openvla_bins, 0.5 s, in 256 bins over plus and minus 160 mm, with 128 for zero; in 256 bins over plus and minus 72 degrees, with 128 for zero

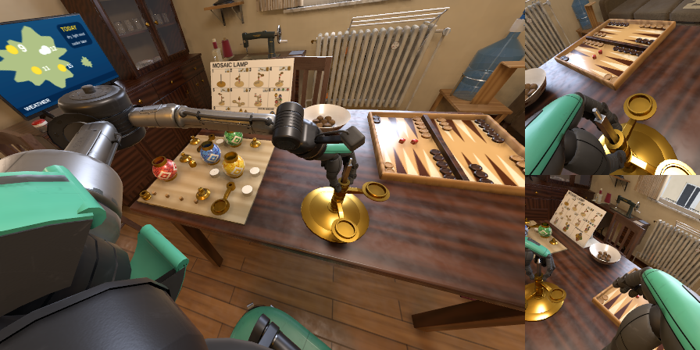R 446 -41 151, -25 57 78, -14 -82 55, 96, tips 15 -12 123, 21 106 124, 4 106 125, -13 107 122, -28 104 102. L 195 20 428, 34 81 48, -73 55 -41, 21, tips 14 -29 124, 24 -65 125, 6 -65 125, -10 -43 56, -22 -42 51. Base. Head 35 37. Camera 476, -11 -69 -72

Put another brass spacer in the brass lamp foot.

128 128 128 128 128 128 255 128 128 128 128 128 128 128 128 128 128 128 128 128 128 128 128 128 128 128 128 128 84 128 136 129 129 121 129 128 121 128 128 128 129 128 128 129 128 128 128 128 128
